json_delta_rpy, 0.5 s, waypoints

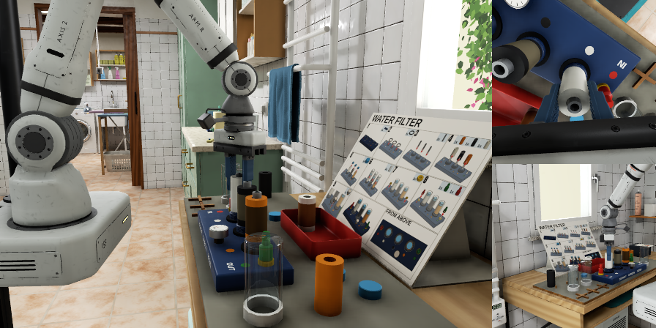R 441 32 117, 0 0 -100, -72 70 1, 35. Base. Camera 421 -761 309, 4 98 -18, 100 -4 0

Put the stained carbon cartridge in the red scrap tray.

{"arm": {"position": {"x": 0.2, "y": -0.9, "z": -4.7}, "rotation": {"roll": -0.2, "pitch": -0.1, "yaw": 0.0}, "grip": 0.48}}
